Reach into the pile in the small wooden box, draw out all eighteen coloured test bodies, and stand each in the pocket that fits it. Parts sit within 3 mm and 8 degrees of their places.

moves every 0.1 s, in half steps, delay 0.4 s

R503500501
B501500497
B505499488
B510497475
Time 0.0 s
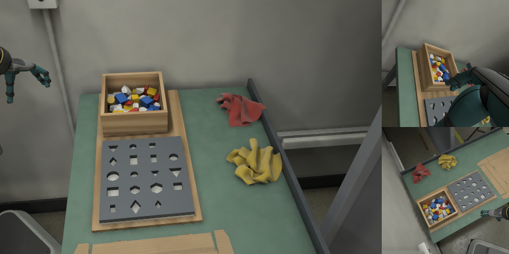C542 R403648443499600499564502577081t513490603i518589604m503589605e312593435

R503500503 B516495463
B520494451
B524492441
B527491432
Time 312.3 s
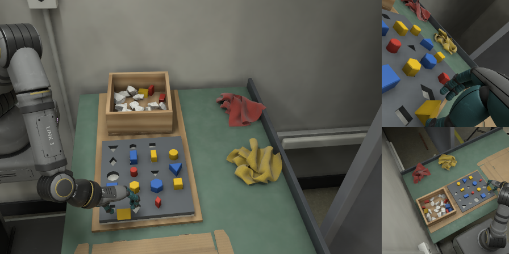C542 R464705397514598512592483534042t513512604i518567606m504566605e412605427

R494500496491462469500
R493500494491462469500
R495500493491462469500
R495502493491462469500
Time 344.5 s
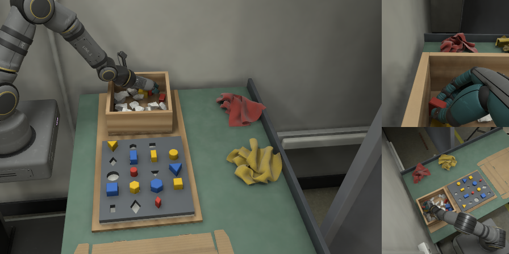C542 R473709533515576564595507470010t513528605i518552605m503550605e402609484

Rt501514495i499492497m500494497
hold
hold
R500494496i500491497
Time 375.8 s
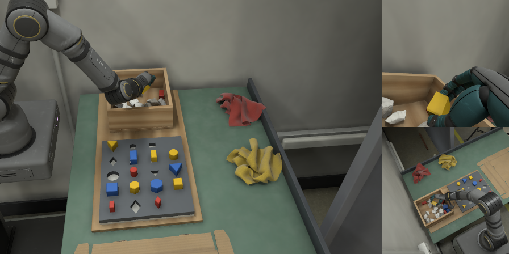C542 R468690510488582556567464566031t513517604i517561605m504561605e412601452

R510466426486452509500
R513482420486452509500
R514498418484452508500
R514518418484452508500
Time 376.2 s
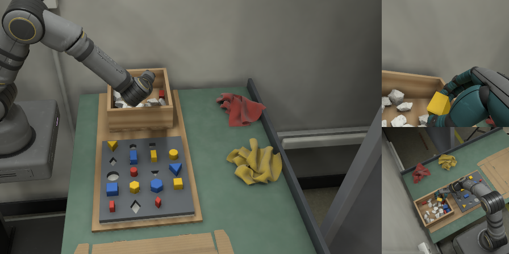C542 R468683499472584547549470582031t513517604i517560605m504561605e412601448

R512536419483454506500
R511560421485456506500
R510580424486458503500
R509594428486462503500
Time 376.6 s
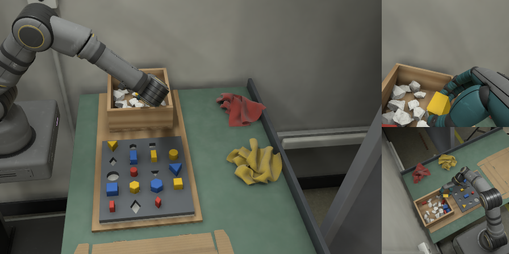C542 R470680486458585531527479594031t513518604i517560605m504561605e417605447

R508600435486464503500
R504594449488472502500
R499586464492480501500
R499568479t500513497i501491498
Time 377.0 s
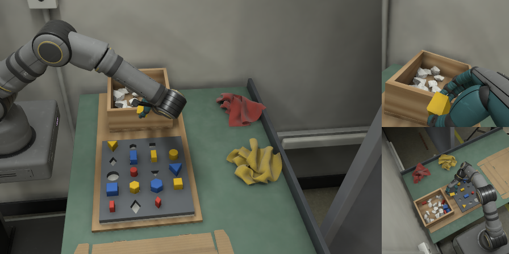C542 R471687475451586516508486599031t513518604i517560605m504561605e427614446

R498550490
R500528496
hold
R502504499
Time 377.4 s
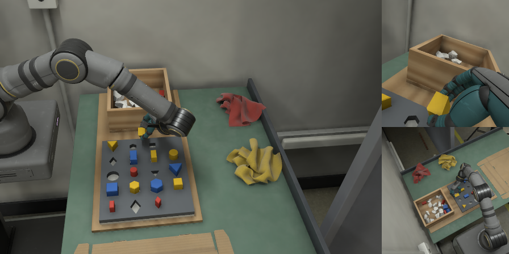C542 R472704465448585501490493599031t513518604i517560605m504561605e434625445

hold
hold
hold
R500502500499500498500
